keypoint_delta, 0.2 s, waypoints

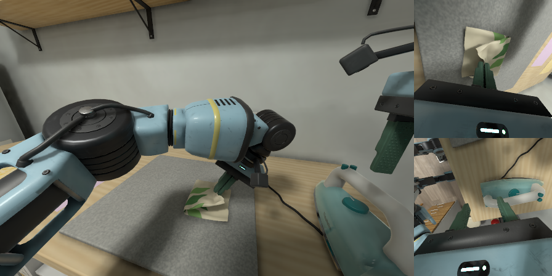R 243 103 138, 0 100 0, 28 0 96, 61. L 34 264 312, -49 86 13, -84 -51 19, 2. Camera 320, 0 34 94, 100 0 0

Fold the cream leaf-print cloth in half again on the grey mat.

R500500500 L508501499496498501504502499
